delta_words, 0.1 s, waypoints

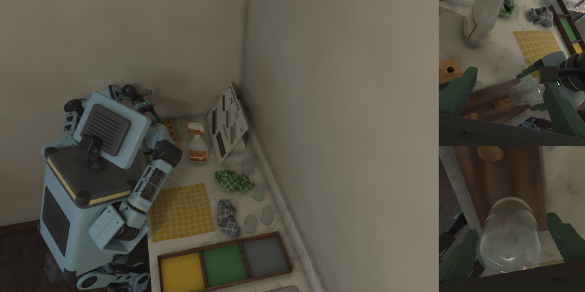R -331 1308 1182, 0 100 0, 98 0 22, 80. L -343 1171 1341, 63 53 -56, -39 -41 -82, 80. Base. Camera 1396, 1 71 70, 100 -1 0

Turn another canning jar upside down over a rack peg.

R up 40 away 1 tipleft 1 L right 1 tipaway 0 B500500500
